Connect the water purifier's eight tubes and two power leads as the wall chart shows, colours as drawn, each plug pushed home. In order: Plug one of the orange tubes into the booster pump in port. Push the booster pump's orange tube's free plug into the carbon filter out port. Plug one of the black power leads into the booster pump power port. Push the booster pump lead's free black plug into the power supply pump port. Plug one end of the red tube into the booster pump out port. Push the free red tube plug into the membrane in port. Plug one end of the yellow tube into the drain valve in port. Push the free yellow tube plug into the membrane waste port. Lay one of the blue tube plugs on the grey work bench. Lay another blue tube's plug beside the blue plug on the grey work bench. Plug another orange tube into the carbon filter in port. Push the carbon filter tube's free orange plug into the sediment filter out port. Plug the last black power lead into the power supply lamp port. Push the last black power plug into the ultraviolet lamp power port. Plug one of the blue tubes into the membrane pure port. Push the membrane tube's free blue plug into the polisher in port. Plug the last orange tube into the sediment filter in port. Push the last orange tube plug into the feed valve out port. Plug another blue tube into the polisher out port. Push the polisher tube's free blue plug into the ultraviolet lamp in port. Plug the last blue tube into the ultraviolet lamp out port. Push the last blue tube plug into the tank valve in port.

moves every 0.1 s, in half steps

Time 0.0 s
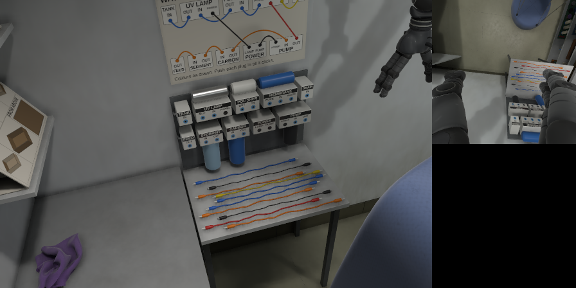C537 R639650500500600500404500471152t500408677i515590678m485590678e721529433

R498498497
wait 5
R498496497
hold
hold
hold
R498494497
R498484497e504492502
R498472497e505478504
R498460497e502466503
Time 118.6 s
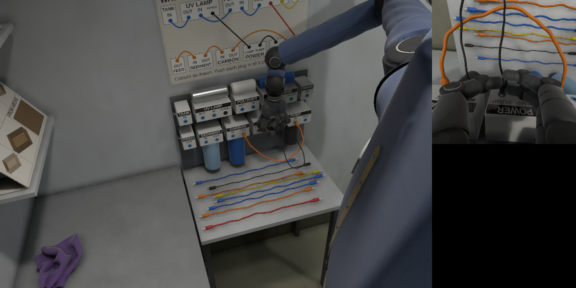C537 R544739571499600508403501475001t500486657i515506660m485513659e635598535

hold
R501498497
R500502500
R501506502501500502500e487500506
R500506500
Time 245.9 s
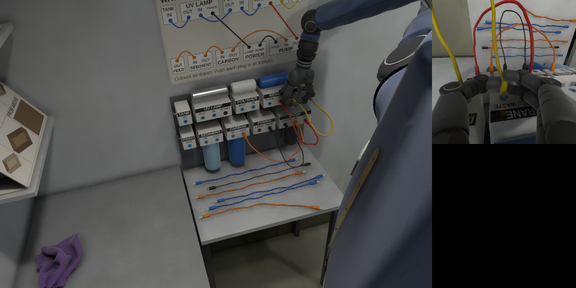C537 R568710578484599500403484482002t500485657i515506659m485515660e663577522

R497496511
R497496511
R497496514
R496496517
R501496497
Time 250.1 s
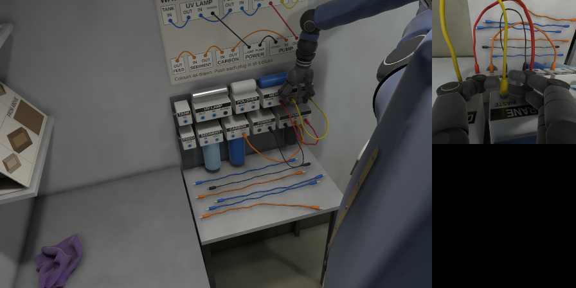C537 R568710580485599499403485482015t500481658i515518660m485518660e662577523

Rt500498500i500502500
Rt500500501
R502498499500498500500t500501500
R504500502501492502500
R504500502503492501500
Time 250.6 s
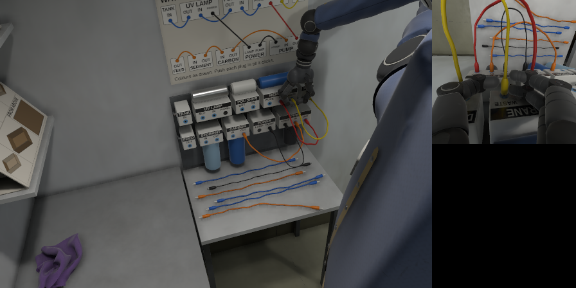C537 R568710580484599499404484479016t500480659i515519660m485519660e662577523

R504498500
R503498498500498500500
Rm500499499
hold
Rm500498499
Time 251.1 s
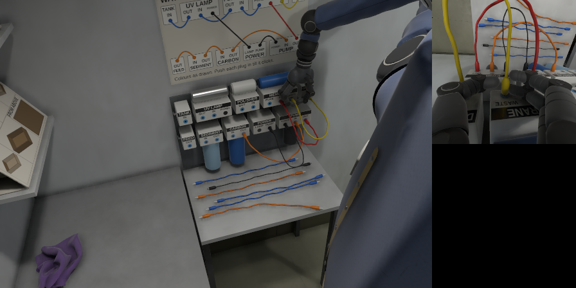C537 R568711581484599499404484477016t500480659i515518660m485519660e662577523

R501496494t500505500i500495500m500499500
R502496492
Ri500495500
R501498494t500504500i500495500
Rt500499500i500495500
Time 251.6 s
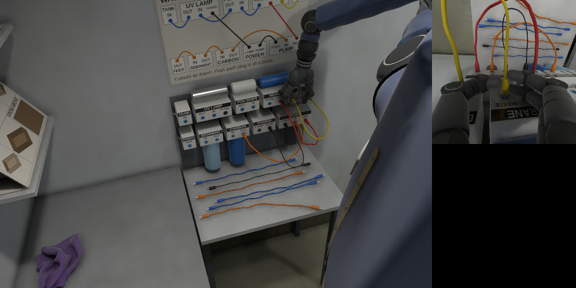C537 R568711580484599500404484477008t500485659i515514660m485519660e662577522

Rt500498500i500495500
Ri500494500
Ri500494500
Rt500502498i500497498m500498499
Rt500509495i500494495m500493497
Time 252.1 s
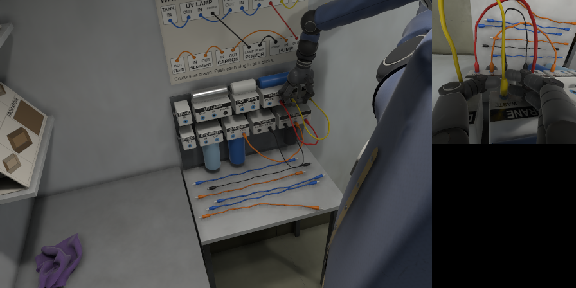C537 R568711580484599499404484477008t500483659i515510661m485518660e662577523

Rt500514492i500489493m500489495
Rt500515492i500488493m500488495
hold
hold
R503496501503502501500i500488493m500488494
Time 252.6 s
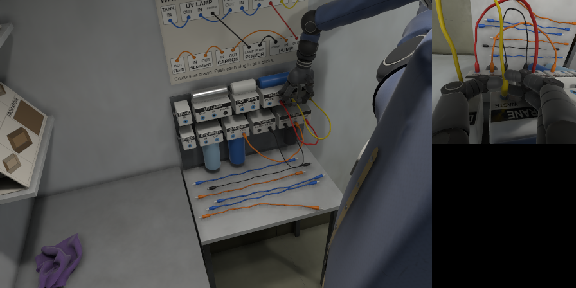C537 R568711580484599499404484477004t500487657i515509660m485517660e662577522

R502496503t500513492
hold
hold
hold
hold
hold
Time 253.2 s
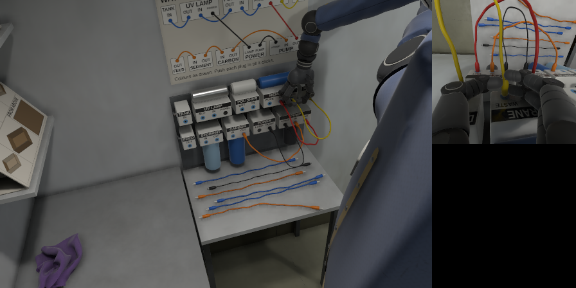C537 R568711580484599501404484477003t500487657i515509659m485517660e662576522

R501492502
R498490504
R497488507
R496490509
R496492512
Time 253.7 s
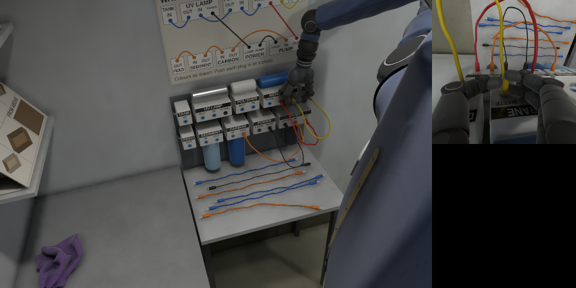C537 R568710580484599500404484477003t500487657i515509659m485517660e662577523

R494490518
R496492519
R494492518
R496490519
R501498497500500500500
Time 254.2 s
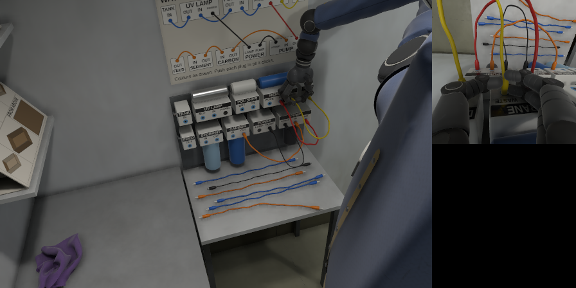C537 R568710582484599500404485477003t500487658i515509659m485517660e661578523

hold
hold
hold
hold
hold
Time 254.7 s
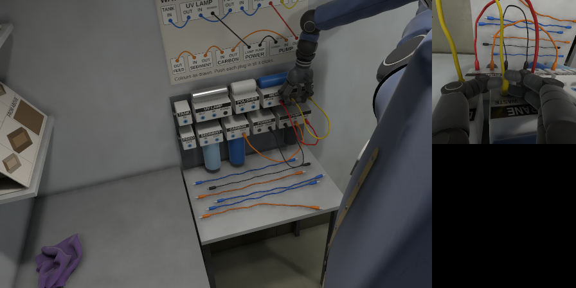C537 R568711581484599500404485477003t500487657i515509659m485517660e661577523

hold
R501496497
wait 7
Ri500489494
Rt500507495i500494496m500492496
Rt500499499i500504499m500498499
Rt500493501i500510500m500502500
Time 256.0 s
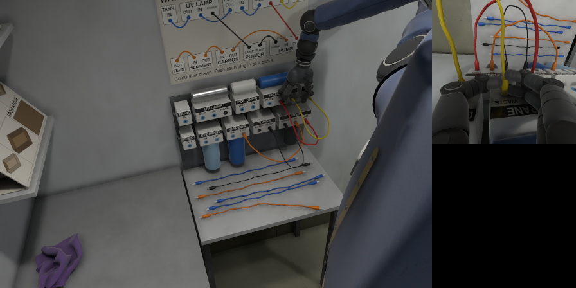C537 R568711581484599500404485477005t500486657i515511660m485517660e661577523

R502496496t500493501i500509500
Rt500494501i500508500m500502500
Rt500497501i500503501
Rt500500501
R501492494i500499500
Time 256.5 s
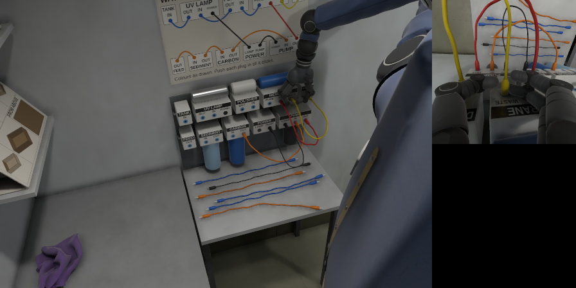C537 R568711581484599500404485477019t500479659i515520660m485520660e662577523

R504474491t500501500i500499500
R502458480500498500500
R489462448502492499500
R473476415502484499500m500499500
R461486395503476498500
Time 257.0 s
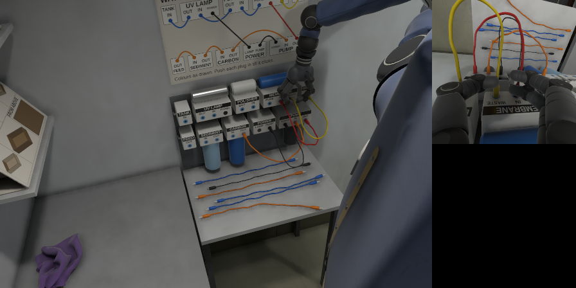C537 R565704571485599500405485471017t500480659i515519660m485520660e665573520

R453494386505470497500
R444508387502464496500
R433522396502460496500
R419540416504458495500
R410556436504454495500
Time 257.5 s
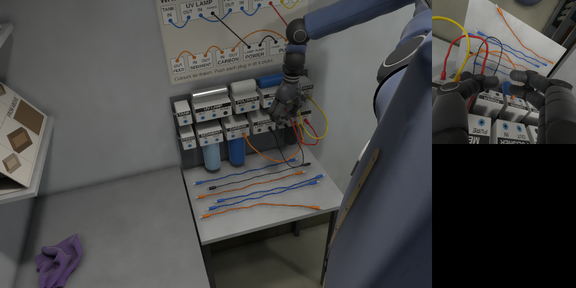C537 R548708543488599501420491440017t500480659i515519660m485519660e656580526

R405568453504452495500
R404572468504452495500
R405572472505450497500
R406570474505450497500e400588525
R406572474504450495500
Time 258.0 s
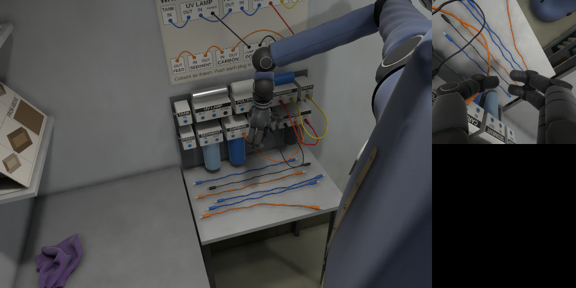C537 R522729534493600499456496410017t500480659i515519660m485519660e630606536

R404572475505450497500
R410574476505452497500
R408572477503452498500
R409570474502454496500
R408570470502458496500
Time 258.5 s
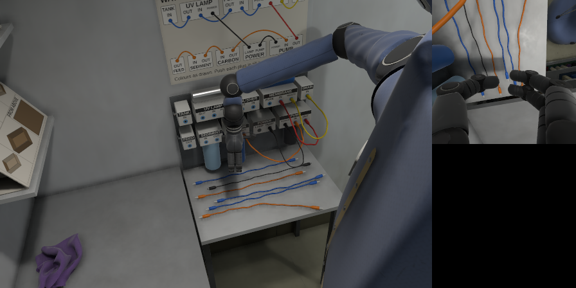C537 R496750528497600498501498400017t500480659i515519660m485519660e600628537

R406570462503462498500
R411566456503466498500
R424558453504472500500e407546475
R435552453503478501500
R451548460501484502500
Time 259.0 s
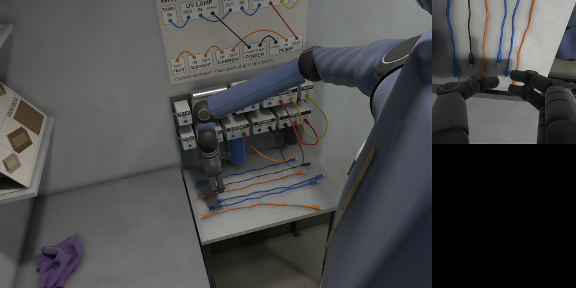C537 R473768517500600499531499405017t500480659i515519660m485519660e573643531

R467546466500490500500
R480540479
R491530489
R500514496
hold
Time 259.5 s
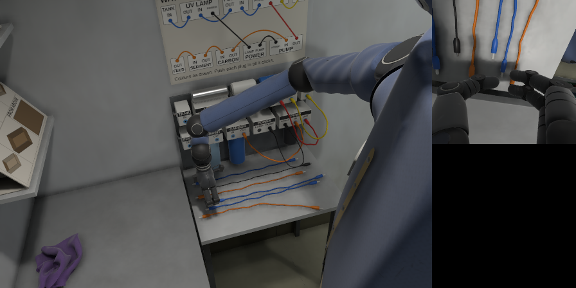C537 R468778512501600498536498407017t500480659i515519660m485519660e566649527

hold
hold
hold
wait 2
R503502498
R510522501
